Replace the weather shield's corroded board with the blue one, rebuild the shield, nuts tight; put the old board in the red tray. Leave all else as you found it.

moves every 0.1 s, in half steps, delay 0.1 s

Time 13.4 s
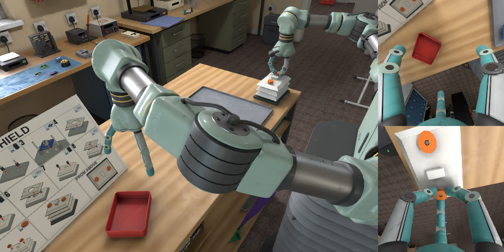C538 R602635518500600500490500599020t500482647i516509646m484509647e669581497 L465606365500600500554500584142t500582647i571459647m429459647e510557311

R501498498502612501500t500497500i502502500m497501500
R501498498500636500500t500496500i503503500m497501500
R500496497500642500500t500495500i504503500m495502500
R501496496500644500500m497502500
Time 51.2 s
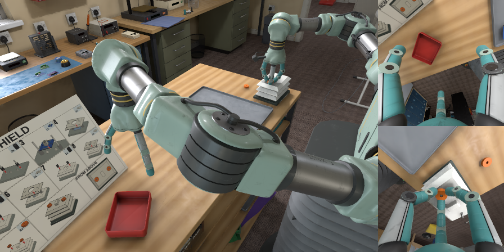C538 R587635500500600500520500598019t500483646i515509646m485509647e657580498 L465606365500600500554500584142t500582647i571459647m429459647e510557311

R500498497500404500500
R498498496500450500500
hold
hold
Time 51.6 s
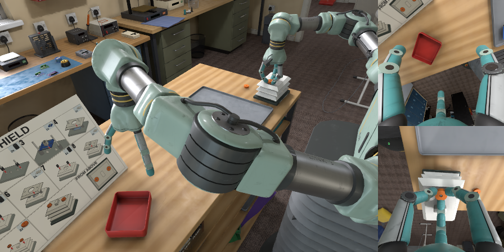C538 R587635501500600500457500590019t500483646i515509646m484509647e658578498 L465606365500600500554500584142t500582647i571459647m429459647e510557311

hold
R501498496500516500500t500511495i487490492m516493492
R501498496500538500500t500504499i495496498m506497498
R501498496500578500500t500499500i501500500m499500500
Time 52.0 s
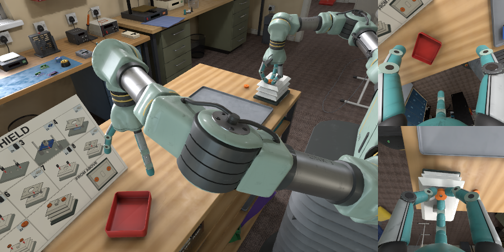C538 R587635501500600500460500592019t500483646i515509646m485509647e658578498 L465606365500600500554500584142t500582647i571459647m429459647e510557311

R501498496500612500500t500498500i501501500m498500500
R500498497500636500500t500497500i502502500m497501500
R500498497500644500500t500496500i503502500m497501500
R501498498500646500500t500495500i505503500m495503500e493508502
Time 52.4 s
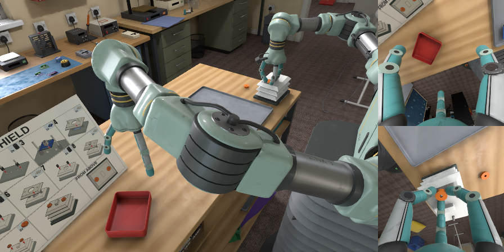C538 R587635500500600500525500597025t500480647i518510647m482511647e657580498 L464606365500600500554500584142t500582647i571459647m429459647e510557311

R503498497500644500500m496502499
R501496498500644500500m498501500
R501496498500644500500i501500500
R501498498502644501500
